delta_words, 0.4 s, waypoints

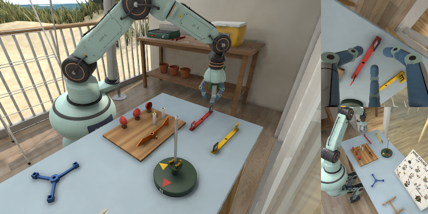R 233 398 747, -1 100 0, 77 0 -63, 41, tips 0 -33 147, 23 13 147, -23 13 147. Base. Camera 1240, -1 51 86, 100 2 0

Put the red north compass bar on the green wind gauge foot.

R down 9 tipaway 0 close 18t500511497i490494496m510495496
